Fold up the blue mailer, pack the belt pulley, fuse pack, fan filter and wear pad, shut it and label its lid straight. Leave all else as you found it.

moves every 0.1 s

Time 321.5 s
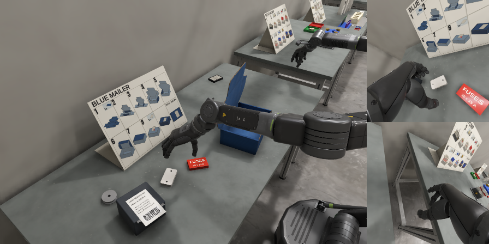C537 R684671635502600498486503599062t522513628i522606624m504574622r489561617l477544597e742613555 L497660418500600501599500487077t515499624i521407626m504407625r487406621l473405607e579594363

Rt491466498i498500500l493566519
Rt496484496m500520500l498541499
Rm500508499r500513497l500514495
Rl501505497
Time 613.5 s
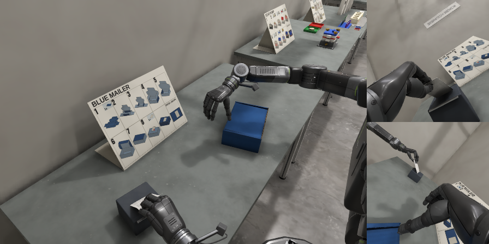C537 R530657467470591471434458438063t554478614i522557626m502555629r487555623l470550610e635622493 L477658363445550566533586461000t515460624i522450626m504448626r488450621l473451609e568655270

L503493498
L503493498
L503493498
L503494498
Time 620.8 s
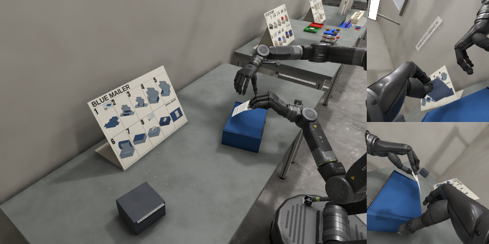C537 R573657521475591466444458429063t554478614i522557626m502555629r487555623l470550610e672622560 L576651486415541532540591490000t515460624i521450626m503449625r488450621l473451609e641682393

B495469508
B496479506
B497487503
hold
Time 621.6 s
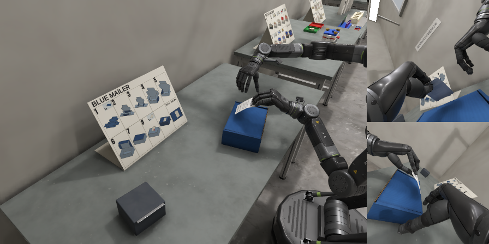C537 R576657525475591466445458428063t554478614i522557626m502555629r487555623l470550610e676622568 L579651490414541531540591490000t515460624i521450626m503449625r488450621l473451609e647682401

hold
hold
hold
R499498497501500499500t490502504i500507500m500507500r500508500l499505501 L500501499
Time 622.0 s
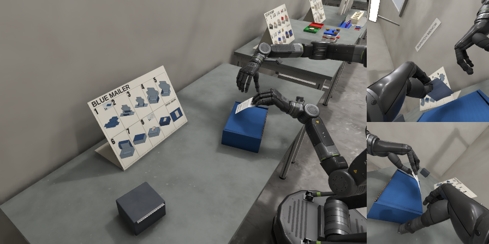C537 R577657526475591466445458428063t553478614i522557626m502555629r487555623l470551610e676622568 L580651491414541531540591490000t515460624i521450626m503449625r488450621l473451609e647682401

R498498496502499499500t461516510i499519499m502521496r501521498l501524500 L500503499499501500500
R497498493504499498500t463521510l502528499 L501505499499502500500
R497498492505499497500t474520506m501514497 L501506498499502501500
R497498490505499497500t492516501 L501506498499502501500
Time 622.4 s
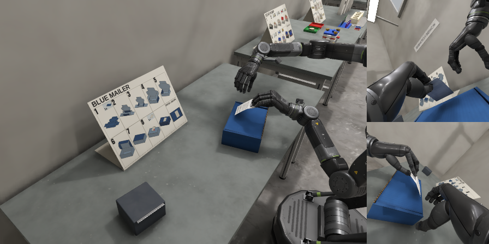C537 R575656524479593470445464425061t516499625i521575626m504575625r488576621l472578609e673620567 L580653491415541532539591488000t515460624i521450626m503449625r488450621l473451609e647682399

R497498491505499497500t499512500l501502500 L501507499499502501500
R497499490505499497500t500511500 L501507499
R497498491505499497500t500512500 L501507499
R497498490505498497500t500504500i500498500m500499500 L501506498t501489496
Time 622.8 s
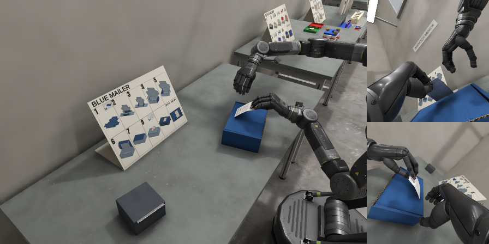C537 R574657521483596476444471422048t515513625i521576625m504576625r488576621l472579609e669618566 L580656491415541533539591487000t515460624i521450626m503449625r488450621l473451609e647682398

R496498490505498497500t500510499i500494499m500497499 L501506498
R496498490505499497500t500503500i500501500m500501500 L502506498500500499500
R497498490505499497500t500503500i500502500m500501500 L503506498
R497498490505499497500 L504505498499500498500
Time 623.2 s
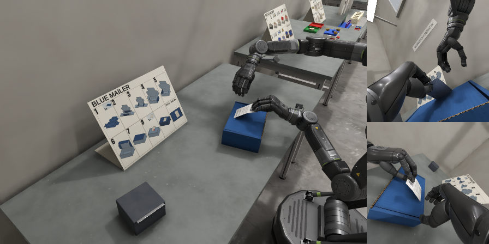C537 R573656517488598482445479419043t515517624i521575625m504576625r488576621l473579609e665615563 L580659491415542533539591487000t515460624i521450626m503449625r488450621l473451609e648682397

R497499490505498497500 L505505497
R497500490505498497500 L505505497
R497501490505498498500 L504506497500500499500
R497502489505498498500 L504506498
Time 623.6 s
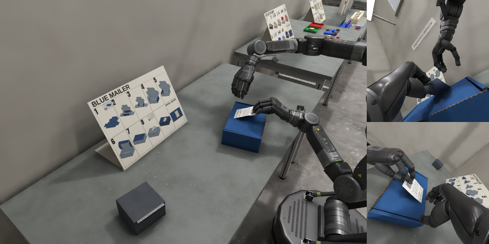C537 R571657514492599489446486417043t515517624i521576625m504576625r488576621l473579609e660613560 L582662490416543533541590486000t515460624i521450626m503449625r488450621l473451609e650683396

R497502489504498497500 L504506498500500498500
R497504489505498497500e488493490 L503506498
R497505489505498497500e489493490 L503506498499500498500
R497504488505498498500 L502507499
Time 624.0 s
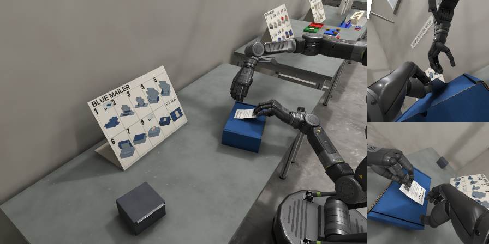C537 R570659511496600494448493415043t515517624i521576625m504576625r488576621l473579609e656610556 L583665489417545532543589485000t515460624i521450626m503449625r488450621l473451609e651683395

R497504489504498498500 L502506499499500499500
R498504491504499498500 L502505499500500499500
R499503493503499498500 L502503499500500499500
R499500496 L501501499
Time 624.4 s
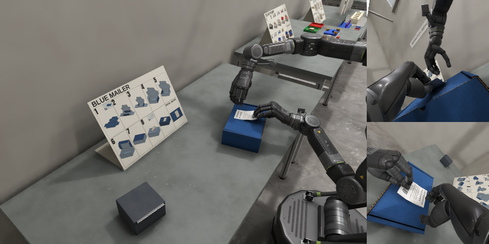C537 R569661507500600500450500413043t515517624i521576625m504576625r488576621l473579609e652609552 L584667489418547532544588485000t515460624i521450626m503449625r488450621l473451609e652683395

R500499498
hold
R501499499
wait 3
R501499499
hold
hold
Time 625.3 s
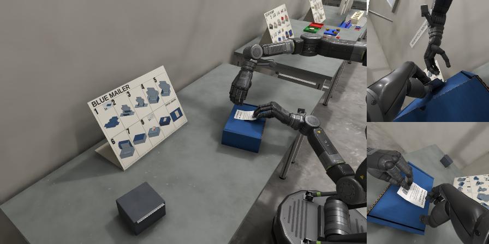C537 R569661507500600500450500413043t515517624i521576625m504576625r488576621l473579609e652609552 L584667489418547532544588485000t515460624i521450626m503449625r488450621l473451609e652683394

hold
R500499498
R500500496
R499501494500499500500
R499502493
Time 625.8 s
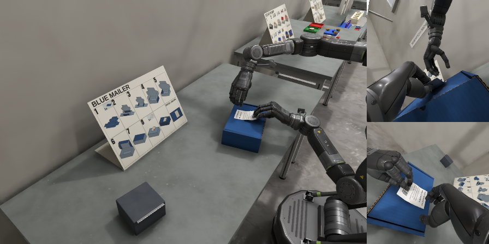C537 R569662506500600500450500413043t515517624i521576625m504576625r488576621l473579609e651610551 L584667489418547532544588485000t515460624i521450626m503449625r488450621l473451609e652683394

R499502493
R499502494
R499502494500499500500
R499502494
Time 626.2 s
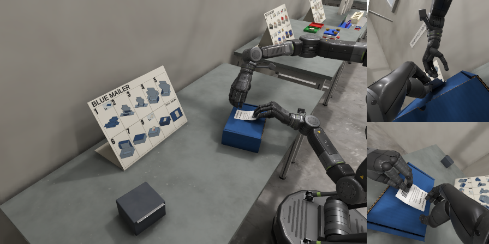C537 R568663503500600500451500413043t515517624i521576625m504576625r488576621l473579609e650610550 L584667489418547532544588485000t515460624i521450626m503449625r488450621l473451609e652683394

R499502494 Lt500489496
R499502495500499501500
R499502495
R499502494500499500500
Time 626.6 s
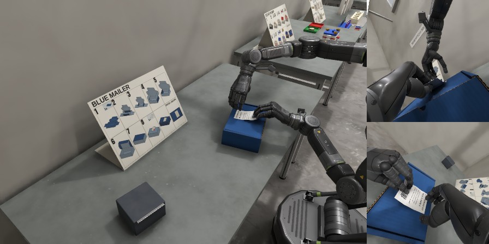C537 R567664502499600499452499412043t515517624i521576625m504576625r488576621l473579609e649611548 L584667489418547532544588485000t514460624i521450626m503449625r488450621l473451609e652683394

R499502494
R499502494
R499502495
R500502495500499500500
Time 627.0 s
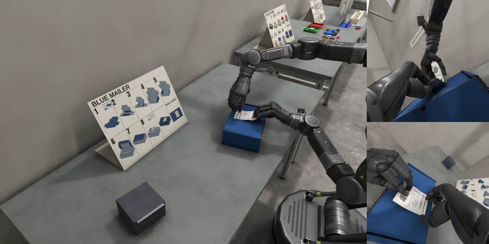C537 R566665500500600499453499412043t515517624i521576625m504576625r488576621l473579609e648612547 L584667489418547532544588485000t514460624i521450626m503449625r488450621l473451609e652683394

R500503495
R499503494
R499503494
R499502495
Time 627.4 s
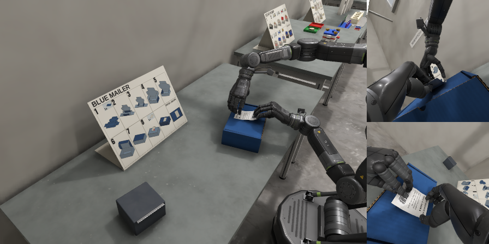C537 R566667497500600499453499412043t515517624i521576625m504576625r488576621l473579609e647613545 L584667489418547532544588485000t514460624i521450626m503449625r488450621l473451609e652683394

R499502495500499500500
R499502495
R500503495
R500504497
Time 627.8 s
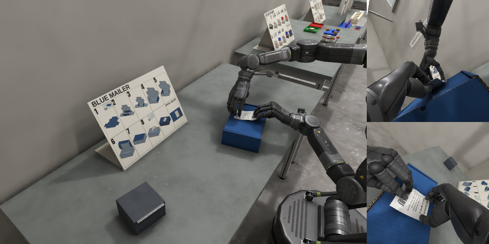C537 R565668496500600499454499411043t515517624i521576625m504576625r488576621l473579609e646614544 L584667489418547532544588485000t514460624i521450626m503449625r488450621l473451609e652683394

R500505498
R500505498
R500504498
R501504499
